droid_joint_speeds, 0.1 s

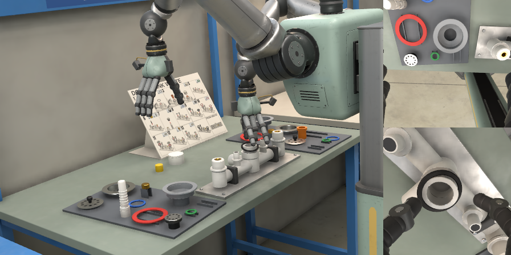R joints 111 10 -111 122 -65 8 55, 371 -6 133, 0 0 -100, -82 57 0, 56, tips 0 -37 145, 23 102 129, 0 37 147, -23 102 129. L joints -13 137 23 124 -62 38 -121, 422 330 315, 0 0 -100, 0 -100 0, 126, tips 0 76 145, 23 -74 147, 0 -74 147, -23 -74 147. Torso joints 779. Base. Camera -712 1384 641, 67 -69 -25, -73 -68 -9

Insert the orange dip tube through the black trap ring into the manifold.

[-0.05, -0.02, -0.03, 0.01, 0.01, -0.07, 0.02, 0.55, 0.000, 0.000, 0.000, 0.000, 0.000, 0.000, 0.000, 0.000, 0.000, 0.000, 0.000, 0.000, 0.00, 0.00, 0.00, 0.00, 0.00, 0.00, 0.00, 0.00, 0.000, 0.000, 0.000, 0.000, 0.000, 0.000, 0.000, 0.000, 0.000, 0.000, 0.000, 0.000, 0.000, 0.000, 0.000, 0.00]
